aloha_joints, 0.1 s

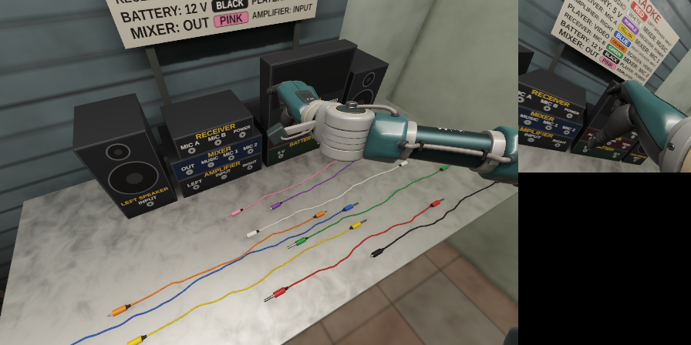R joints 97 56 -99 124 18 -48 89, 594 -69 339, 55 27 -79, 78 17 61, 72, tips 15 -12 123, 15 106 124, 6 44 75, -10 40 67, -21 39 60. Torso joints 712. Base. Camera 132 -8 652, 67 -3 -74, -5 -100 0
[1.699, 0.980, -1.733, 2.159, 0.310, -0.839, 1.559, 0.75, 0.015, -0.012, 0.123, 0.015, 0.106, 0.124, 0.006, 0.044, 0.075, -0.010, 0.040, 0.067, -0.021, 0.039, 0.060, 0.712, 0.000, 0.000, 0.000]

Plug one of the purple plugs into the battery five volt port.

[1.697, 0.997, -1.859, 2.081, 0.120, -0.564, 1.778, 0.75, 0.015, -0.012, 0.123, 0.016, 0.106, 0.124, 0.006, 0.043, 0.075, -0.010, 0.040, 0.066, -0.021, 0.039, 0.060, 0.711, 0.000, 0.000, 0.000]
